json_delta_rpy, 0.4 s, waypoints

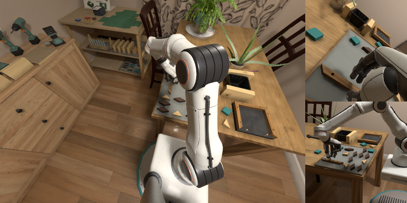R 581 191 71, 0 0 -100, -1 -100 0, 31, tips 21 40 177, 34 92 178, 9 93 178, -14 57 93, -30 56 85. Base. Camera 7 176 668, 50 14 -85, 27 -96 0

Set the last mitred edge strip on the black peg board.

{"arm": {"position": {"x": 11.5, "y": -13.8, "z": -25.0}, "rotation": {"roll": 0.2, "pitch": -0.2, "yaw": -0.5}, "thumb": {"thumb_x": -0.2, "thumb_y": -0.2, "thumb_z": 0.0}, "index": {"index_x": 0.0, "index_y": -0.5, "index_z": 0.0}, "middle": {"middle_x": -0.2, "middle_y": -0.4, "middle_z": 0.0}, "ring": {"ring_x": -0.1, "ring_y": -0.5, "ring_z": -0.8}, "little": {"little_x": -0.4, "little_y": 0.0, "little_z": 0.1}}}
